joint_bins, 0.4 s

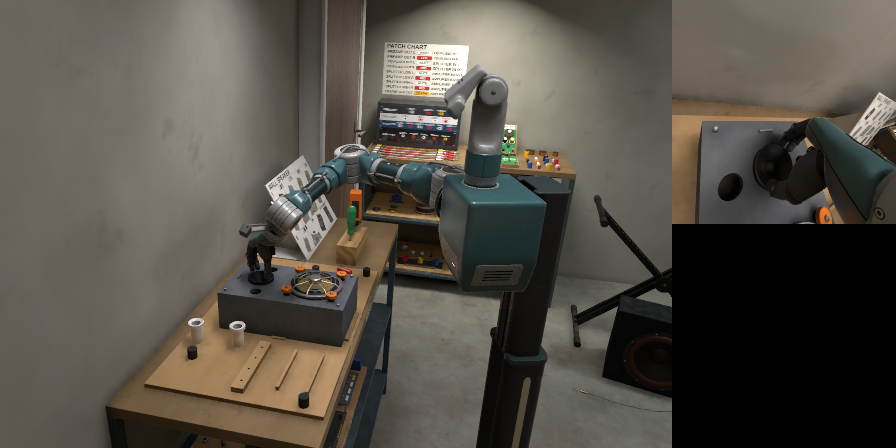R joints 90 53 -102 108 53 -95 116, 546 -262 149, 0 0 -100, 53 -85 0, 51, tips 15 14 124, 24 80 125, 6 80 125, -10 40 65, -22 39 59. Torso joints 761. Base. Camera 469 1100 836, -9 -92 -37, -100 8 2

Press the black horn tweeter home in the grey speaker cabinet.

126 127 128 126 127 130 129 139 128 128 128 128 128 128 128 128 128 128 128 128 128 128 128 128 128 128 128
